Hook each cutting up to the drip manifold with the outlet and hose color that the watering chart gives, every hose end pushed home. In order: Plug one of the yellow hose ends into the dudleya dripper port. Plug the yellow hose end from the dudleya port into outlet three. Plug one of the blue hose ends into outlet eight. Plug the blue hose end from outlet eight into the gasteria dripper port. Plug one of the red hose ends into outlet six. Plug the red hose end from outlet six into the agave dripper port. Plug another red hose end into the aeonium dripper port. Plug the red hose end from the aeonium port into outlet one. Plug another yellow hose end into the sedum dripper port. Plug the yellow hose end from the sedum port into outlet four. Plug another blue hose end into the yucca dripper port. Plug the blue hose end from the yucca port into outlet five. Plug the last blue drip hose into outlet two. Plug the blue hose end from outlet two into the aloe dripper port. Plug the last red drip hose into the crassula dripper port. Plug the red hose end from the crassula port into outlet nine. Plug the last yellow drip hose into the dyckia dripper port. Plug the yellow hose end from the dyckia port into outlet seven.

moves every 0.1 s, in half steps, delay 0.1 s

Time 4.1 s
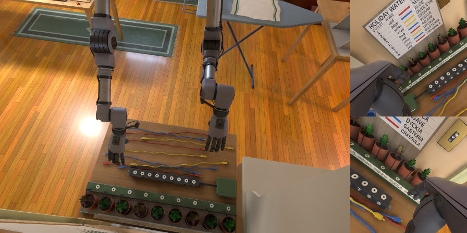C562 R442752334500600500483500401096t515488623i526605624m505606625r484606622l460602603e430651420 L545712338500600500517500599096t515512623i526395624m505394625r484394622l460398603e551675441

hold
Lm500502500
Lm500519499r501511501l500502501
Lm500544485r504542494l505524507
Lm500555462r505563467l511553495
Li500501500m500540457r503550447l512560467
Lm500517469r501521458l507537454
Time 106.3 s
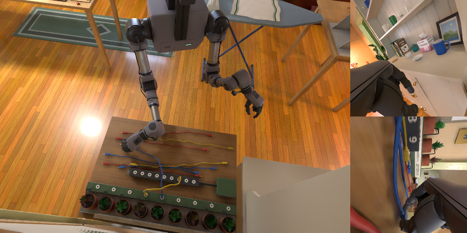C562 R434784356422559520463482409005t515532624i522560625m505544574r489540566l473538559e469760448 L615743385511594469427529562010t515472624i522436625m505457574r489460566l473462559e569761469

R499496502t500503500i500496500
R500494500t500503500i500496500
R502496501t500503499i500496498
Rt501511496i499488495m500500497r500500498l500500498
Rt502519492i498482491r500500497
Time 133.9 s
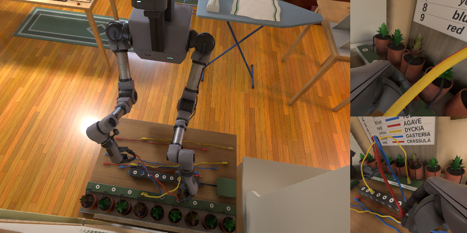C562 R453751329567572518504521402000t515536624i521556626m505545563r488543556l472540551e440745416 L514770280448572455423484562000t515464624i521444625m505455562r488457555l472460551e523743399

hold
L497518505
L497520505
hold
hold
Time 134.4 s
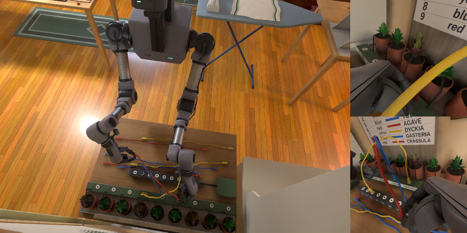C562 R453751329567572518504521402000t515536624i521556626m505545563r488543556l472540551e440745416 L513771280448572455424484562000t515464624i521444625m505455562r488457555l472460551e523743399

L495516504
L495518504
hold
L497518505
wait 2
R495500502500502500500 L495514504t502489497i499510496
R490500502500506500500 L495512504t500499500i500501500
R488500501500508500500 Lt500501500i500499500
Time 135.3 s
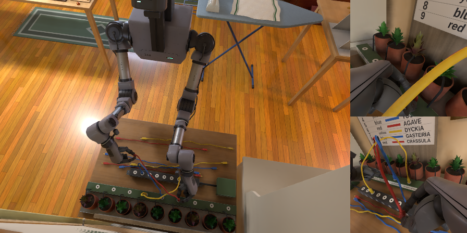C562 R453751329567572518503521402000t515536624i521556626m505545563r488543556l472540551e440745416 L513771280448572455423484562000t515464624i521444625m505455562r488457555l472460551e523743399

R487500500500510500500 L499508506
R485500499500510500500 L511490514t500501499i500500499
R482500500500512500500 L522476527t500502500
R482502500500514500500 L534460547t500505500i500497499m500500501
R480500499500514500500 L541450564t500505501i500495501m500501505r500502505l500501504
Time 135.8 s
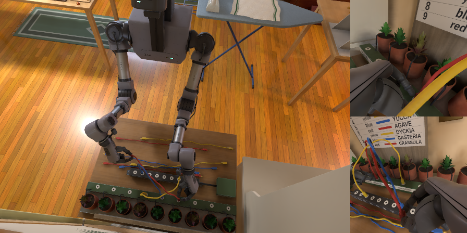C562 R449751328568572512494521402000t515536624i521556626m505545563r488543556l472540551e439746417 L515770283448573456423483562003t515466623i521442625m505455562r488457555l472460551e524745401

R479498498500516500500 L552448579i500495501m500501506r500501505l501503505
R477500497500518500500 L560452589501502498500m500500506r500500506l501502506
R477502497500518500500 L565458597502504496500t500501500m500500506r500501505l500501504
R477500497500516500500 L568464599502508492500t500501500i500499500m500501505r500501504l500500503
R479500498500514500500 L568464591502518474500m500501504r500502503l500500502
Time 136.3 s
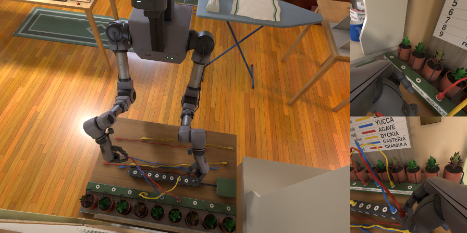C562 R443751327569572500478521405000t515536624i521556626m505545563r488543556l472540551e437748420 L531756307449574456424485563010t515471624i522436626m505456571r489459563l473462558e535757418

R483500498500514500500 L567460584502530456500r500501502
R486500497500512500500 L559458573504538444500
R488500498499510502500 L552462561506542440500
R488500498499508502500 L541466546504538444500
R491500500500506500500 L535470541503534450500
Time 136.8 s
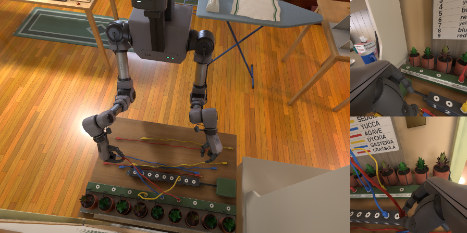C562 R438751326569572493468521408000t515536624i521556626m505545563r488543556l472540551e437749421 L547747328475592470445511583010t515472624i522435626m505457574r489460566l473462559e546760424

R491500500500506500500 L526478532504526462500
R494500499500506500500 L517486520504518475500
R496498498 L510492507502510488500
Rt507521491i498478489 L504498502
hold
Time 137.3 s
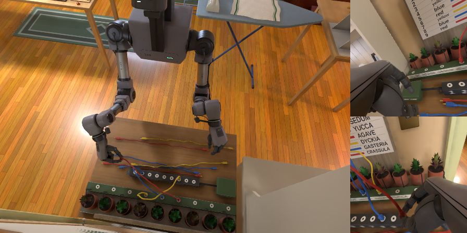C562 R437751326568572490464521409000t515536624i521556626m505545563r488543556l472540551e437749422 L554743334494597475465521591010t515472624i522435626m505457574r489460566l473462559e550760424

hold
hold
hold
hold
R501500503
hold
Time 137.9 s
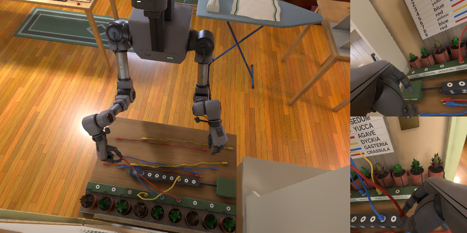C562 R437751326568572490464521409000t516536624i521556625m505545563r488543556l472540551e437749422 L553743334494597475465521591010t515472624i522435626m505457574r489460566l473462559e550760424

hold
hold
hold
hold
hold
hold
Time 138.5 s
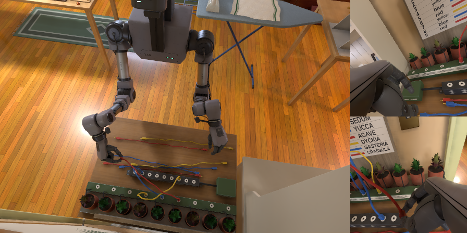C562 R437751326568572490464521409000t516536624i521556625m505545563r488543556l472540551e437749422 L553743334494597475465521591010t515472624i522435626m505457574r489460566l473462559e550760424

B497506502
B492517505
R506502501 B486529509
B480539512
Rt504521492 B476548514
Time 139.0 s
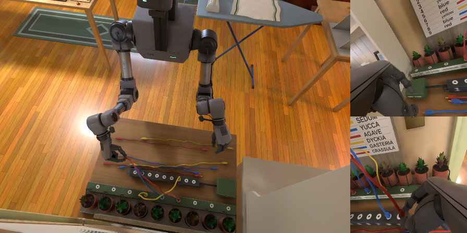C562 R448751328568572491466521408000t516536624i521556625m505545563r488543556l472540551e449749424 L564743338495597475463521591010t515472624i522435626m505457574r489460566l473462559e562760429

B473554516
B472558517
B472558517
B473555517
B475550516
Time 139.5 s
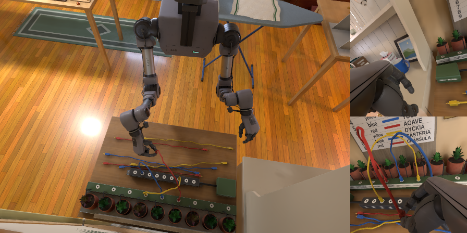C562 R485751335569572495471521407000t515536624i521555625m505545563r488543556l472540551e477749430 L600743351496597475459521588010t515472624i522435626m505457574r489460566l473462559e590760440

B479542513
B484533510
B489523507
B495511503
hold
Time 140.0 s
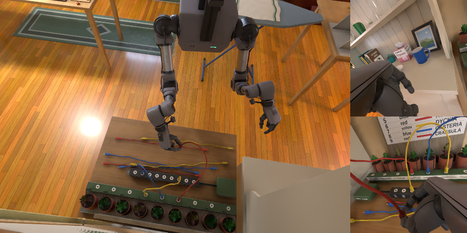C562 R514751342569572498475521405000t515536624i521555625m505545563r488543556l472540551e503749437 L629743363497597475454521586010t515472624i522435626m505457574r489460566l473462559e614760452

hold
hold
hold
hold
hold
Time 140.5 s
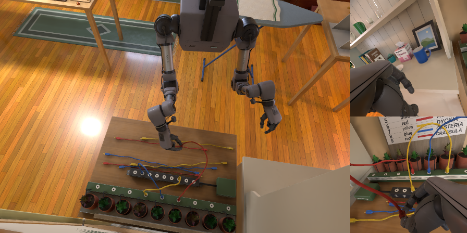C562 R513751341569572498475521405000t515536624i521555625m505545563r488543556l472540551e502749437 L628743363497597475454521586010t515472624i522435626m505457574r489460566l473462559e614760452

hold
hold
hold
hold
hold
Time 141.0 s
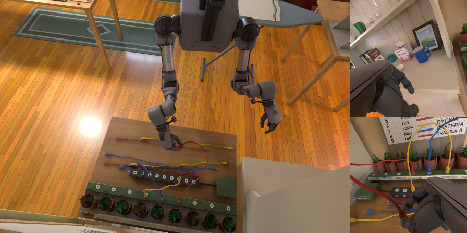C562 R514751341569572498475521405000t515536624i521555625m505545563r488543556l472540551e502749437 L628743363497597475454521586010t515472624i522435626m505457574r489460566l473462559e614760452

Rt506522492i498479490
R498500499
R480504494500510500500
R459510488500524500500
R431516480500540500500
R411522472500552500500
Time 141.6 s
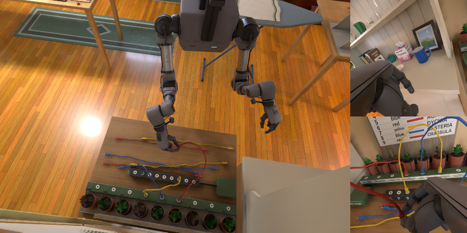C562 R505753338568572487460521411000t515536624i521556625m505545563r488543556l472540551e499751438 L628743363497597475454521586010t515472624i522435626m505457574r489460566l473462559e614760452

R399526468500560500500
R396526466500564500500
R408530459499566502500
R427532449499564502500
R463534445499556502500
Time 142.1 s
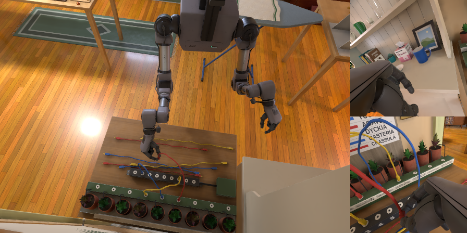C562 R482759329553572456422521441000t515536624i521556625m505545563r488543556l472540551e494752439 L628743363497597475454521586010t515472624i522435626m505457574r489460566l473462559e614760452

R495534445499546502500
R511526461499530502500
R510518476500514500500
R506510489500506500500
R500502496
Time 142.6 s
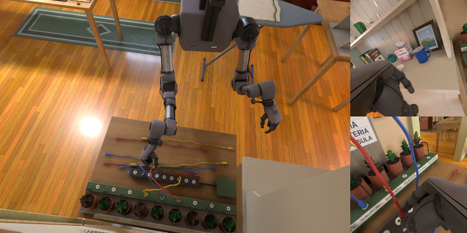C562 R480766317538572443408521466000t515536624i521556625m505545563r488543556l472540551e500746432 L628743363497597475454521586010t515472624i522435626m505457574r489460566l473462559e614760452

hold
hold
hold
hold
hold
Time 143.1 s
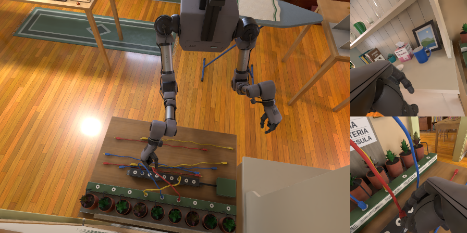C562 R480766317538572442408521466000t515536624i521556625m505545563r488543556l472540551e500746432 L628743363497597475454521586010t515472624i522435626m505457574r489460566l473462559e614760452

R498500499
hold
hold
hold
hold
R506506488495502504500
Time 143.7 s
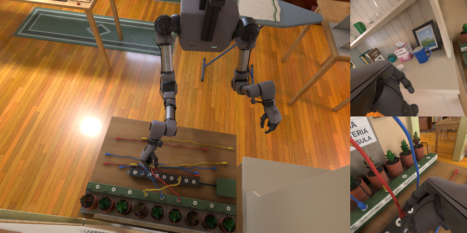C562 R480766317538572442408521466000t515536624i521556625m505545563r488543556l472540551e500746432 L628743363497597475454521586010t515472624i522435626m505457574r489460566l473462559e614760452

R511510479489502508500
R514514478488502510500
R508516484492500507500
R505514491495500504500
R499512497
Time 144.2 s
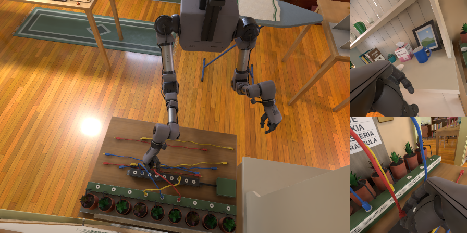C562 R482769312533570437407513466000t515536624i521556625m505545563r488543556l472540551e502746431 L628743363497597475454521586010t515472624i522435626m505457574r489460566l473462559e614760452

R500512500
R500512500
R500512500
R500512500
hold
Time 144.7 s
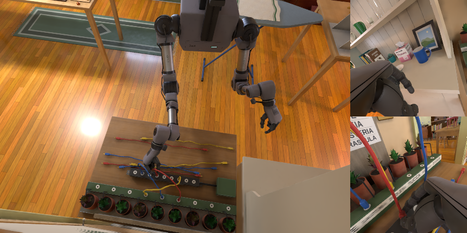C562 R482772312533570436407512466000t515536624i521556625m505545563r488543556l472540551e502746432 L628743363497597475454521586010t515472624i522435626m505457574r489460566l473462559e614760452

R499506502
hold
hold
hold
hold
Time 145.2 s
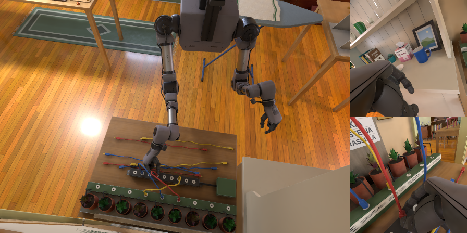C562 R481773312533570436407512466000t516535624i521556625m505545563r488543556l472540551e502746432 L628743363497597475454521586010t515472624i522435626m505457574r489460566l473462559e614760452

hold
hold
hold
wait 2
R502506501
R502512501
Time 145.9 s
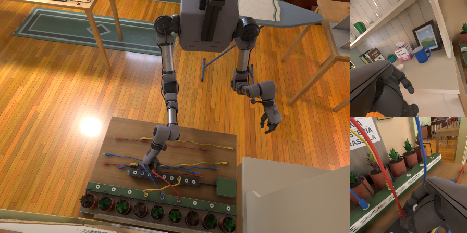C562 R481773312533570436407512466000t516535624i521556625m505545563r488543556l472540551e502746432 L628743363497597475454521586010t515472624i522435626m505457574r489460566l473462559e614760452

R502516501
R502516501
R504516502
R505518503
R505518503
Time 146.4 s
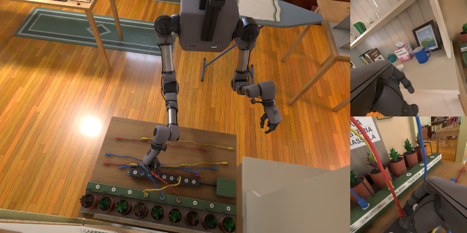C562 R482774312532569436407512466000t517535624i521556625m505545563r488543556l472540551e502746432 L628743363497597475454521586010t515472624i522435626m505457574r489460566l473462559e614760452

R505518503t502522491i498480490
hold
R504520502
hold
R503514504
